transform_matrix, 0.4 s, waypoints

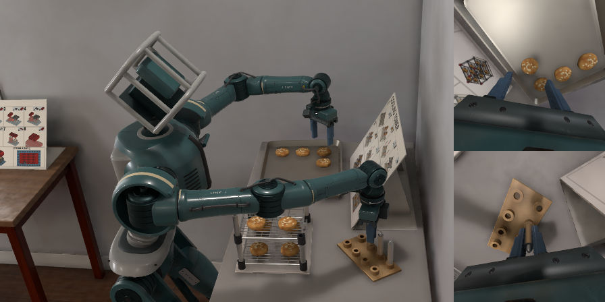R 618 -23 54, 0 0 -100, 28 96 0, 14. L 473 456 115, 0 0 -100, -71 71 0, 68. Base. Camera 539 -1399 1127, -19 85 -49, 98 16 -11
right matrix: -0.959 0.282 -0.003 0.618 0.282 0.959 0.000 -0.023 0.003 -0.001 -1.000 0.054; gripper: 0.014
left matrix: -0.709 -0.705 0.002 0.473 -0.705 0.709 0.000 0.456 -0.002 -0.001 -1.000 0.115; gripper: 0.068
base: 0.000 0.000 0.000

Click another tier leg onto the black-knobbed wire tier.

right matrix: -0.959 0.282 -0.004 0.610 0.282 0.959 0.000 -0.021 0.004 -0.001 -1.000 0.114; gripper: 0.000
left matrix: -0.707 -0.707 0.001 0.473 -0.707 0.707 -0.001 0.456 0.000 -0.001 -1.000 0.115
